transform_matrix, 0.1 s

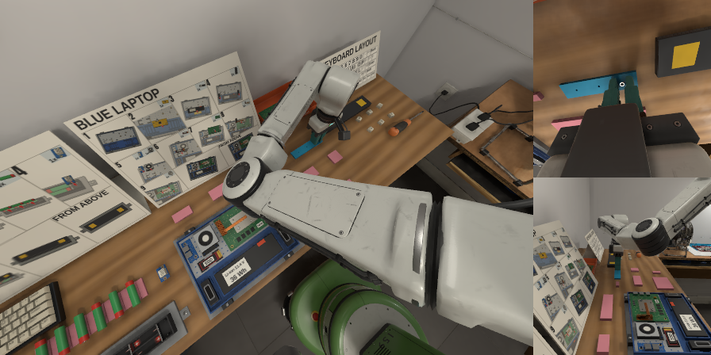R 691 -200 22, 0 -1 -100, 0 -100 1, 13. Base. Head -35 68. Camera 489 162 569, 31 -22 -93, -57 -82 0
matrix: 1.000 0.000 0.000 0.691 0.000 -1.000 -0.005 -0.200 0.000 0.005 -1.000 0.022; gripper: 0.013
base: 0.000 0.000 0.000
head: -0.610 1.185

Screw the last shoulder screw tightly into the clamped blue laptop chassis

matrix: 1.000 0.000 0.005 0.691 0.000 -1.000 0.002 -0.200 0.005 -0.002 -1.000 0.022; gripper: 0.000
